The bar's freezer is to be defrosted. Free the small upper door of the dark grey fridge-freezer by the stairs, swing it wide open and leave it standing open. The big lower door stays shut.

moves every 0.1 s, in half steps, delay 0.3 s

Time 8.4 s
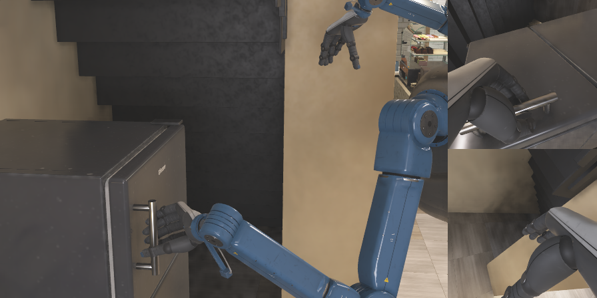C514 R605563801500600500442500582136t521485675i530648677m506649678r482650673l460647646e728539800 L451662619411542519479500402028t522461676i530412678m506412678r482411673l461408655e588690585

Lt500496500i500501500m500505500r500505500l500505500
Lt500496500m500505500r500505500l501506500
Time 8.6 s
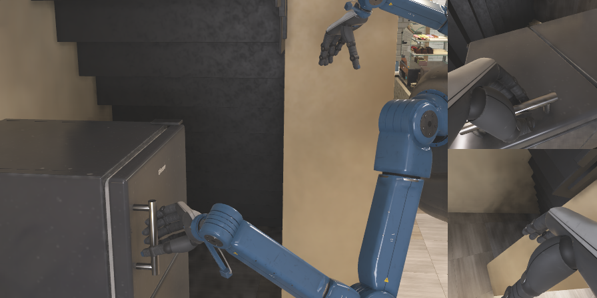C514 R605563801500600500442500582136t521485675i530648677m506649678r482650673l460647646e728539800 L451662619411542519479500402022t521458676i530414678m506415678r482414673l460411655e588690585

Lt500496500m500505500r500505500l501506500
Lt500496500m500505500r500505500l500506500
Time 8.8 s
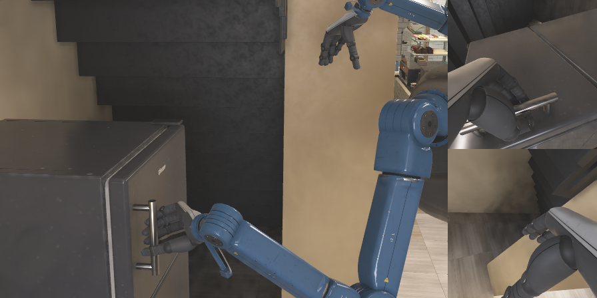C514 R605563801500600500442500582136t521485675i530648677m506649678r482650673l460647646e728539800 L451661619411542519479500402018t521456676i530416679m506418678r482417673l460414655e588690585

Lt500496500m500505500r500505500l500504500
Lt500496500
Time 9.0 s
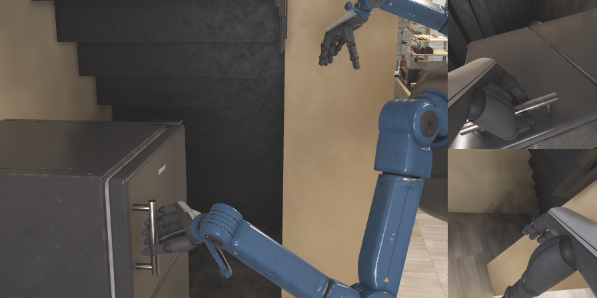C514 R605563801500600500442500582136t521485675i530648677m506649678r482650673l460647646e728539800 L451661619411542519479500402014t521454676i530416679m506421678r482420673l461418655e588690585

Lt500496500
Lt500496500
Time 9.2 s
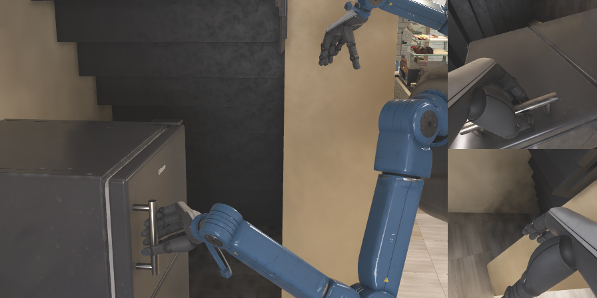C514 R605563801500600500442500582136t521485675i530648677m506649678r482650673l460647646e728539800 L451662619411542519479500402010t522451676i530415679m506424678r482423673l461422655e588690585

Lt500496499i500505499m500501499r500501500
Lt501488496i500509497m500504498l500501500
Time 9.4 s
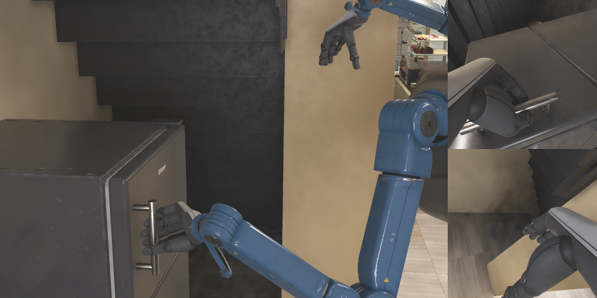C514 R605563801500600500442500582136t521485675i530648677m506649678r482650673l460647646e728539800 L451661619411542519479500402007t522449676i530415679m506427678r482426673l461423655e588690585

Lt502479492i499514495m500506497r500501500l500502499
Lt502477491i499514495
L506498500t503476491i499515495m500505498l501502499
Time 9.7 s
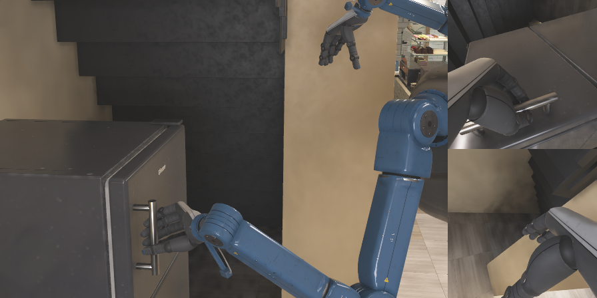C514 R605563801500600500442500582136t521485675i530648677m506649678r482650673l460647646e728539800 L451661619411542519479500402005t521448677i530416679m506427678r482426673l461423655e588690585

hold
L509498501i499516495r500501500
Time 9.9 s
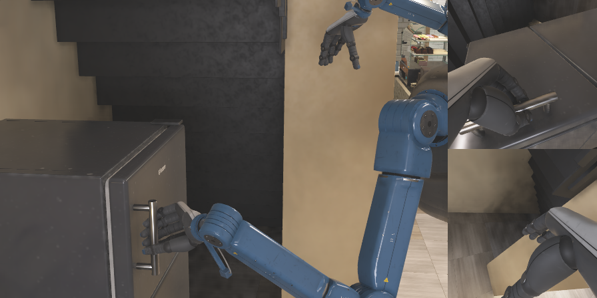C514 R605563801500600500442500582136t521485675i530648677m506649678r482650673l460647646e728539800 L451662619411542519479500402001t522445676i530417678m506429677r482427673l461424655e588690585

L511498501
L521498502500502500500
L534498500500504500500
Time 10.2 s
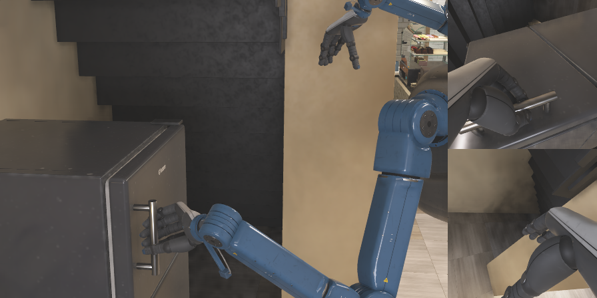C514 R605563800500600500442500582136t521485675i530648677m506649678r482650673l460647646e728539800 L450662619411542519479500402000t522444675i530417678m506431676r482427673l461424655e588689585

L546498500500506500500e523506501
L561496500500510500500
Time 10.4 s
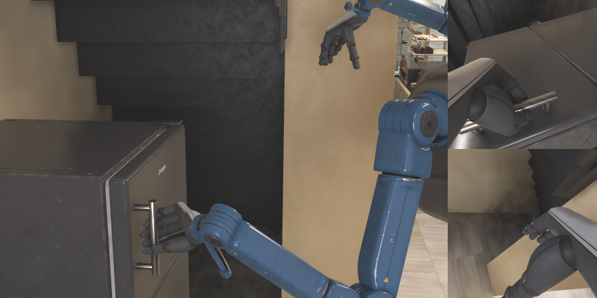C514 R605563801500600500442500582136t521485675i530648677m506649678r482650673l460647646e728539800 L451662619411542519479500402000t521444675i529418678m506431676r482428673l461424655e588690585

L582498500500512500500
L597498501500516500500
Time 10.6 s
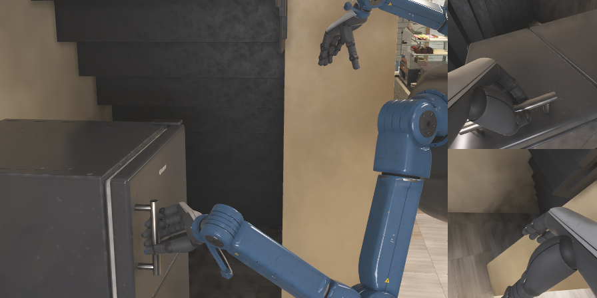C514 R604563801500600500442500582136t521485675i530648677m506649678r482650673l460647646e728540800 L452662619412542520478500402000t521445675i529418678m505431677r482428673l460424655e589690584

L606496503500518500500t503477491m501504498r500501500e561506487
L604492505500520500500t501483493i500513495e559504488
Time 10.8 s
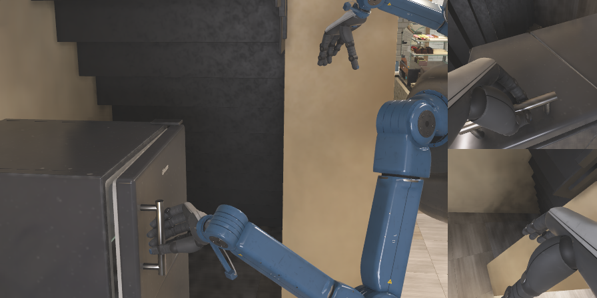C514 R604563800501600500442500582136t521485675i530648677m506649678r482650673l460647646e728540800 L457662619412542522475500403000t521444675i529418678m506431676r482428673l461424655e591690584

L602496510502520499500t500485494r500501500e562502491
L596498514502520499500t501484493m500504498l500499500e562500491
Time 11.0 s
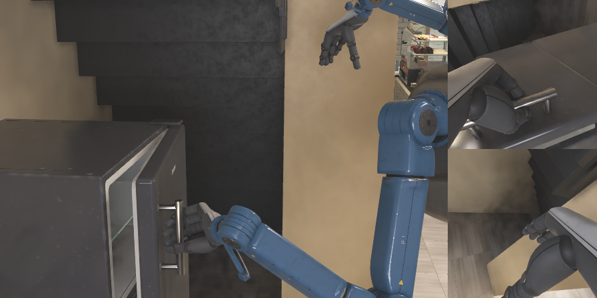C514 R606563801500600500442500582136t521485675i530648677m506649678r482650673l460647646e728540800 L468662619414542527470500405000t523438673i529422677m506432676r483428672l461425654e598691582

R501498497 L581500511499516498500e548500493
R505496496 L556500506499512498500
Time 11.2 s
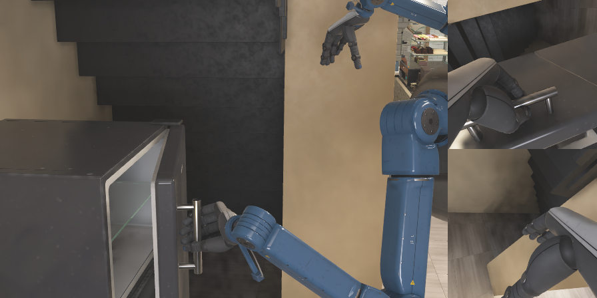C514 R606563801500600500443500582136t521485675i530648677m506649678r482650673l460647646e728540800 L478661621415542532464499407000t523436673i530421677m506431676r482429673l461425654e605691581

R508496498 L532500501i499512496
Lt501485494
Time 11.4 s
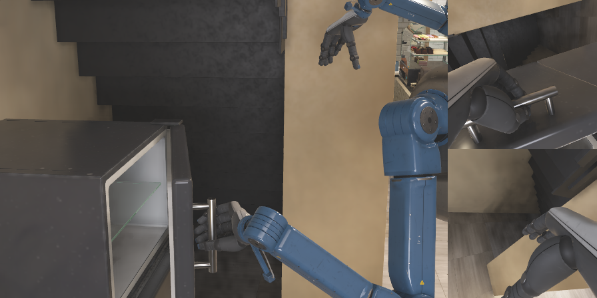C514 R605563801500600500442500582136t521485675i530648677m506649678r482650673l460647646e727539800 L487661623417541538459500409000t523436673i530422677m506431676r482429672l461424654e612692581

hold
Li499513495
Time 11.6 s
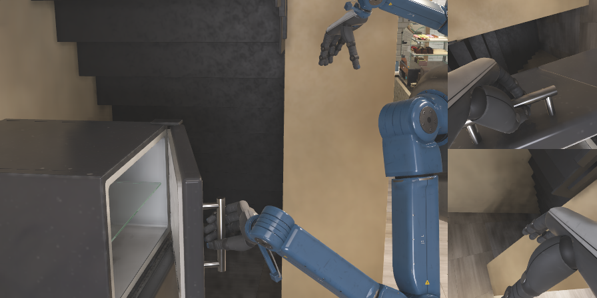C514 R605563801500600500442500582136t521485675i530648677m506649678r482650673l460647646e727539800 L492661624418542540456500410000t523436673i530421677m506432676r482429672l461424654e615692581

hold
L503498495t500493497i500506498m500502499
